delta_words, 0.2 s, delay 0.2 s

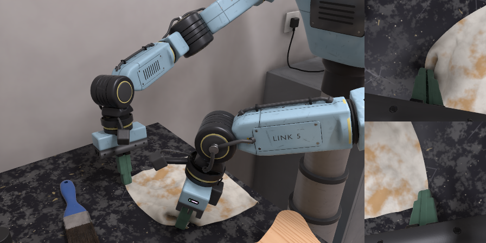R -129 484 640, 9 98 -15, -85 0 -52, 0. L 1 484 503, -28 96 6, 21 0 98, 1. Camera 1379, 0 46 89, 100 0 0

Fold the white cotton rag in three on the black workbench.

R up 3 away 1 tipaway 1 open 15 L left 1 up 4 near 1 cw 1 tipright 1 close 1
